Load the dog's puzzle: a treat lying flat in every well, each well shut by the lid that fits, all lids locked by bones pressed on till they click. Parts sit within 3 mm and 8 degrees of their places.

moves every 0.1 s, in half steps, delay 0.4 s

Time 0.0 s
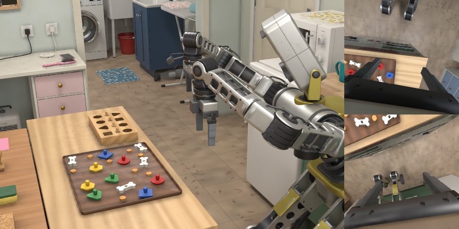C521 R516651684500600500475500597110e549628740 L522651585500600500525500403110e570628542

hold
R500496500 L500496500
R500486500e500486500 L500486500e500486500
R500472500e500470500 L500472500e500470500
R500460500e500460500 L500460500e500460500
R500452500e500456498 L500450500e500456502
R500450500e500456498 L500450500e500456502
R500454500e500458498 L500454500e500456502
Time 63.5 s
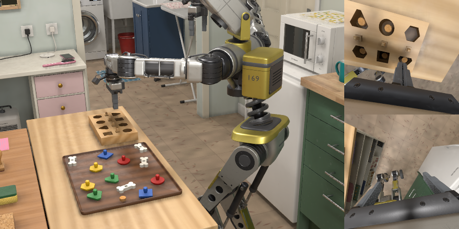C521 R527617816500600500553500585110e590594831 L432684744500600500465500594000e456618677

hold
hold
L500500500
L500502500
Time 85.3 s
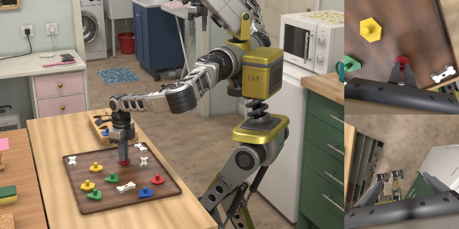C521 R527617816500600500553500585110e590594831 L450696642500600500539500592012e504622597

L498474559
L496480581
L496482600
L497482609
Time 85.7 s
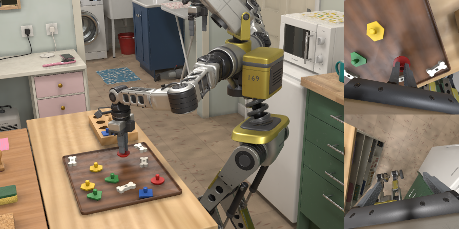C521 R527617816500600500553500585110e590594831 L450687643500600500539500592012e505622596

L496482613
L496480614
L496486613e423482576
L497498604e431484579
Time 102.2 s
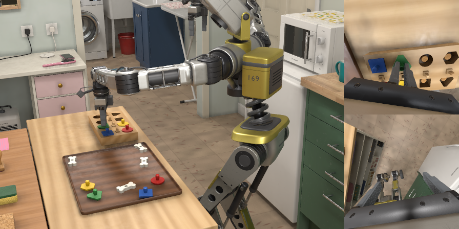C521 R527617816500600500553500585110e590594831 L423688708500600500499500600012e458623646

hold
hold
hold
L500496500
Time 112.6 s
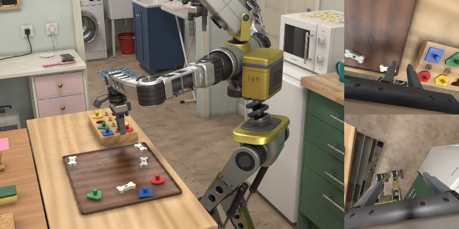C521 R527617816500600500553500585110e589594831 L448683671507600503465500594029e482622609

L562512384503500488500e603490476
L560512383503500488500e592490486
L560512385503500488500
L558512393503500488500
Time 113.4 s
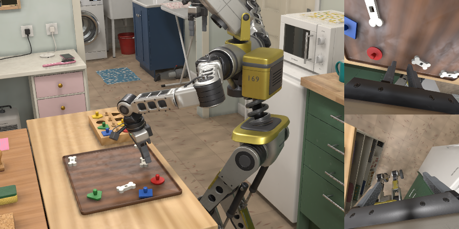C521 R527617816500600500553500585110e590594831 L475688620523597509465499594029e528616592

hold
L500500500
hold
L500508500
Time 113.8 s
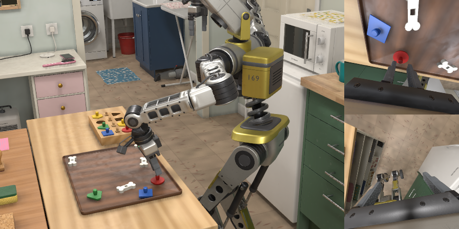C521 R527617816500600500553500585110e590594831 L483690604529595511465499594029e535614592

L500520500
L498526500
L498520501
L500512502
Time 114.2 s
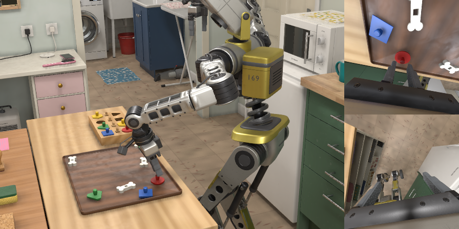C521 R527617816500600500553500585110e590594831 L483690604529595511465500594029e536614592

hold
hold
hold
L500500500500500500471
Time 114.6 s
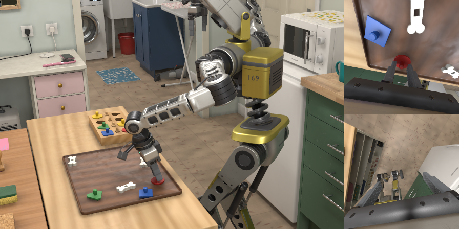C521 R527617816500600500553500585110e590594831 L483695604529595511465500594029e534615592

hold
hold
hold
L500484500
L500456500e514494501
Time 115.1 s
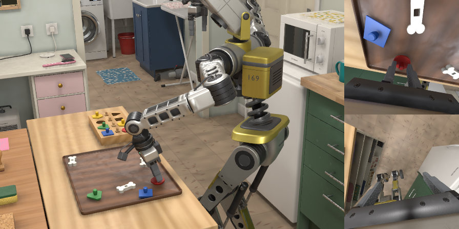C521 R527617816500600500553500585110e590594831 L483695604529595511465500594028e534615592

L495448511500498500500e512496501
L483464533
L467480558500496498500
L455488581500494498500
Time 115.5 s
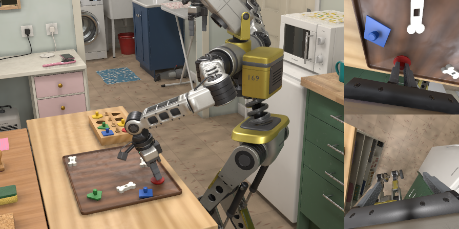C521 R527617816500600500553500585110e590594831 L483694604529595511465500594012e534614592

L446488600500494500500e427512502
L439488611500494500500e416520506
L438488614500492500500
L438488614502492500500
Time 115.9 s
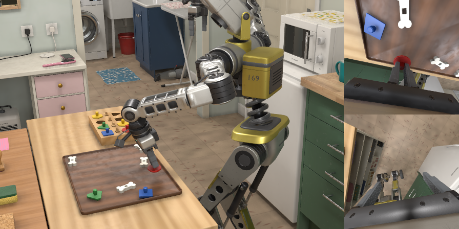C521 R527617816500600500553500585110e590594831 L480685611529595511464500593012e532614592

L438490614502492500500
L436490614500492500500
L438492614500494500500
L439494612501494502500
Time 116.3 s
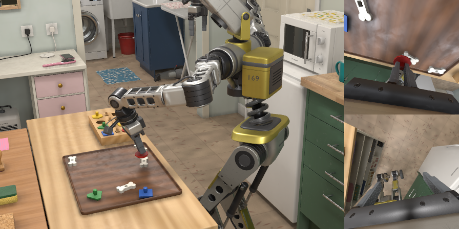C521 R527617816500600500553500585110e590594831 L469683631529595512460501592012e514617594

L439490612501492502500
L436486614500492500500
L436488614500492500500
L438496614500492502500e427502595
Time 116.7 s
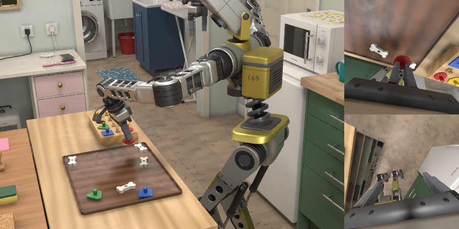C521 R527617816500600500553500585110e590594831 L453681659528595514454501589012e491619603

L438502614501492502500
L436504614501494502500
L439508611501494502500
L443510603500494502500
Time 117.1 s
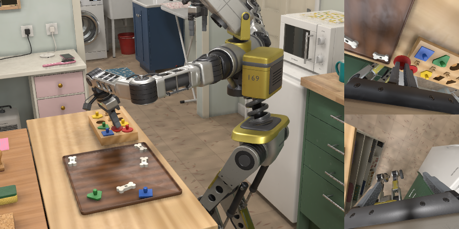C521 R527617816500600500553500585110e590594831 L440678684528595515449501586012e471623621

L451508587500494502500
L461504566501494502500
L473502541
L488502516
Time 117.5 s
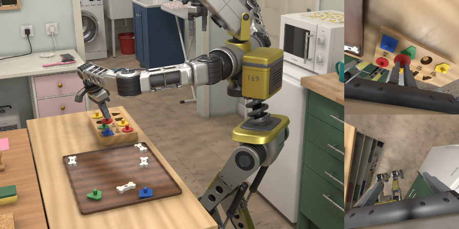C521 R527617816500600500553500585110e590594831 L426679709527595517445500584012e459624645

hold
L499500498
hold
L499508498498500500500
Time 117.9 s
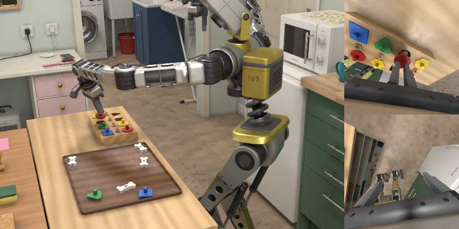C521 R527617816500600500553500585110e590594831 L418680724526595518442500581012e456624664

L495524497498500501500
L495532497
L499524498
L500514500
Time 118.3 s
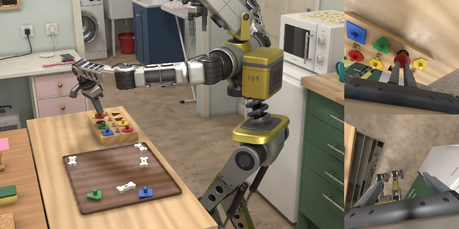C521 R527617816500600500553500585110e590594831 L418680725525595518442500581012e456624664

L500510500
L500510500
hold
hold
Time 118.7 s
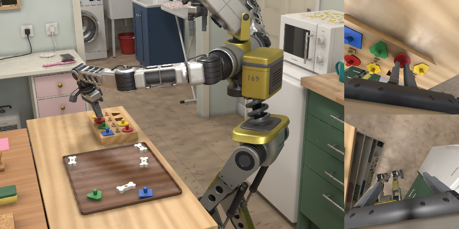C521 R527617816500600500553500585110e590594831 L417685724525595517442500581012e456627665

L500480500
L500454500
L500454500
L500478500
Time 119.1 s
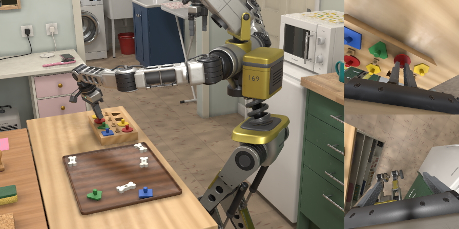C521 R527617816500600500553500585110e590594831 L417686724524595517442500581012e456627665

L500494500
L500498500
hold
hold
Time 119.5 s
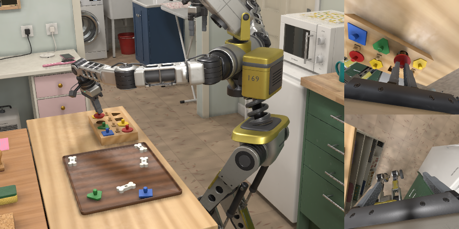C521 R527617816500600500553500585110e590594831 L417680724524595517442500581012e456624664

L500522502503500497500
L501540502504500493500
L501540502
L502526500
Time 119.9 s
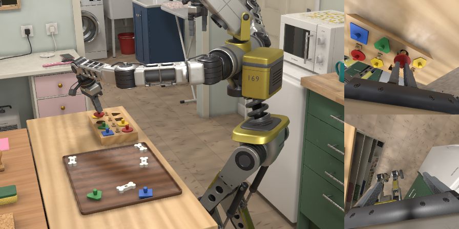C521 R527617816500600500553500585110e590594831 L417678724524595517442500581012e456623665

L500516500
L500512500
hold
hold
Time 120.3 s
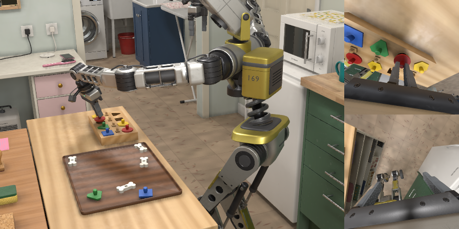C521 R527617816500600500553500585110e590594831 L417684724528594519442501581012e456627666

hold
L497478497
L497452497
L500454500502500500500
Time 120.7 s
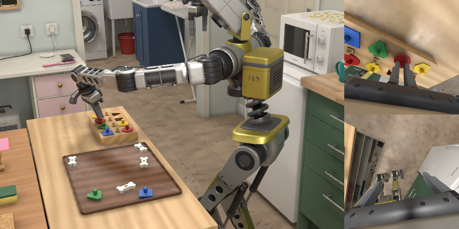C521 R527617816500600500553500585110e590594831 L418686725528594519442500581012e456628666

L502478500
hold
hold
hold
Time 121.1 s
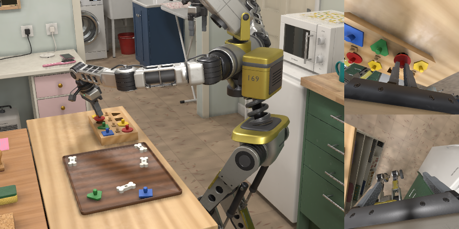C521 R527617816500600500553500585110e590594831 L417681724527594519442501581012e456625666

L500520500503500495500
L500538500507500489500
L498536500
L498524500
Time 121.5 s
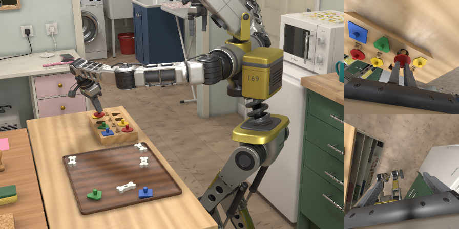C521 R527617816500600500553500585110e590594831 L417679724527594520442500581012e456624665

L500516500
L500512500
hold
hold
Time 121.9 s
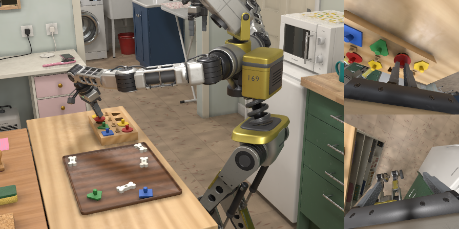C521 R527617816500600500553500585110e590594831 L417684724532592522442500581012e456628667

L500504500
L501500502
L503498503
L503500503
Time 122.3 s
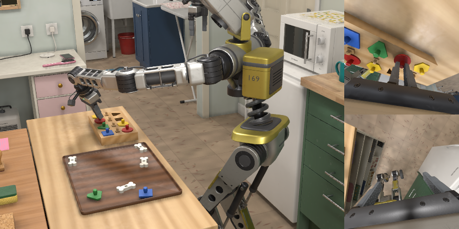C521 R527617816500600500553500585110e590594831 L417686724532592523442500581012e456628668

L502502500
L500506500
L500506500
L500506500
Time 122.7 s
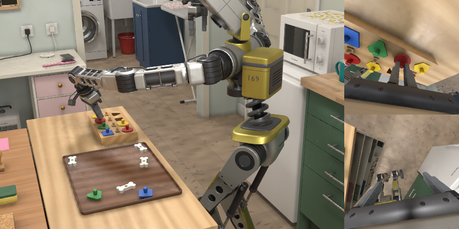C521 R527617816500600500553500585110e590594831 L418686725532592522442500581012e456628667

L500506500
hold
hold
L500500500500500500517
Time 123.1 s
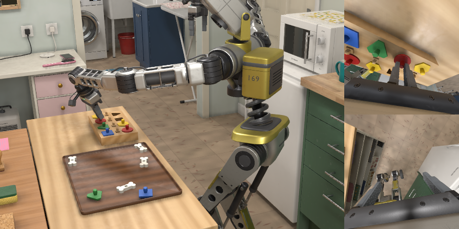C521 R527617816500600500553500585110e590594831 L418686725532592522442500581012e456629667

hold
hold
hold
L500492500
L500476500
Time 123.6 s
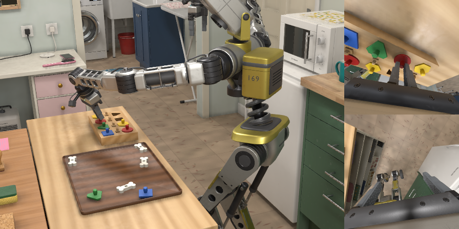C521 R527617816500600500553500585110e590594831 L418687725532592522442500581020e456629667

L501472486
L503484462500500502500
L507496430497500505500
L510498402494500507500
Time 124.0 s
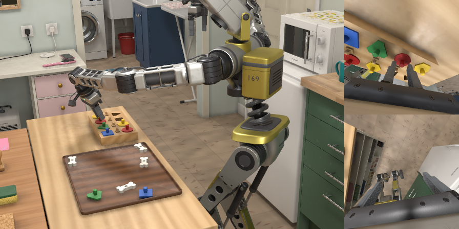C521 R527617816500600500553500585110e590594831 L418686725532592522442500581029e456629667

L513494382494500507500
L514494370494500507500e532482390
L515494366494500507500
L515494366494500509500
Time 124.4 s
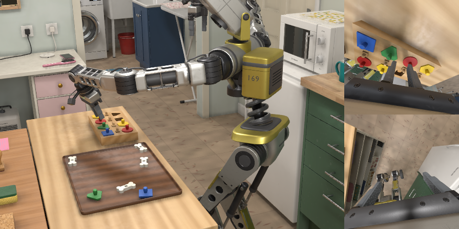C521 R527617816500600500553500585110e590594831 L419683714529593521442500581029e456627657

L516500364494500509500
L516510364494502509500
L515516366492502508500
L515514366492500506500
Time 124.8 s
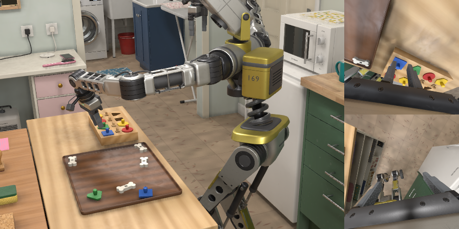C521 R527617816500600500553500585110e590594831 L422681685523596517442500581029e463624633

L516510364494500507500
L514508363494500509500
L513510365492500508500
L515512366492500508500
